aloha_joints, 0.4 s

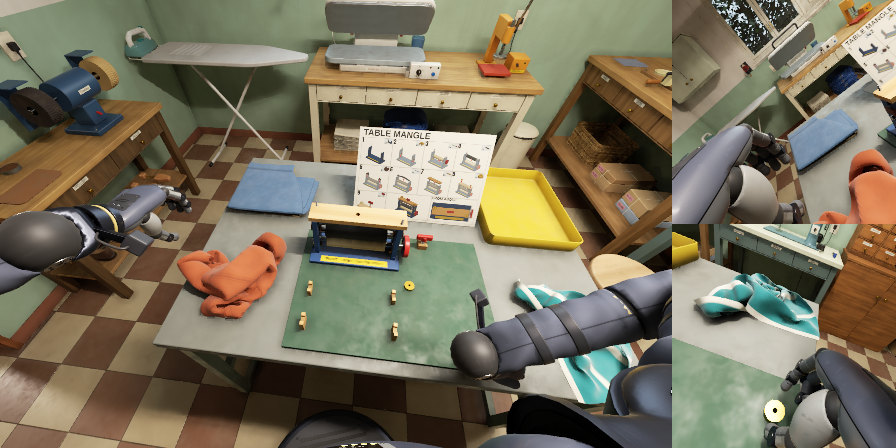R joints 57 65 -123 130 -151 99 27, 240 -387 49, 29 -11 -95, -38 -92 0, 26, tips 15 18 124, 15 75 125, 6 44 74, -10 40 66, -22 39 60. L joints 70 73 -78 126 40 -43 52, 535 235 303, 33 -11 -94, -89 31 -35, 44, tips 15 -17 125, 21 -77 126, 4 -76 125, -12 -77 122, -27 -79 109. Torso joints 799. Base. Camera 127 -14 707, 64 -12 -76, -18 -98 0
[1.221, 1.280, -1.354, 2.197, 0.693, -0.758, 0.909, 0.46, 0.015, -0.017, 0.125, 0.021, -0.077, 0.126, 0.004, -0.076, 0.125, -0.012, -0.077, 0.122, -0.027, -0.079, 0.109, 0.990, 1.139, -2.151, 2.273, -2.644, 1.729, 0.468, 0.27, 0.015, 0.018, 0.124, 0.015, 0.075, 0.125, 0.006, 0.044, 0.074, -0.010, 0.040, 0.066, -0.022, 0.039, 0.060, 0.799, 0.000, 0.000, 0.000]

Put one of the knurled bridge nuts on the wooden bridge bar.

[1.221, 1.279, -1.354, 2.197, 0.693, -0.758, 0.909, 0.46, 0.015, -0.018, 0.125, 0.021, -0.077, 0.126, 0.004, -0.076, 0.125, -0.012, -0.078, 0.122, -0.027, -0.078, 0.109, 0.981, 1.128, -2.150, 2.256, -2.644, 1.720, 0.471, 0.27, 0.014, 0.018, 0.124, 0.015, 0.076, 0.125, 0.006, 0.043, 0.074, -0.010, 0.041, 0.066, -0.021, 0.040, 0.059, 0.799, 0.000, 0.000, 0.000]
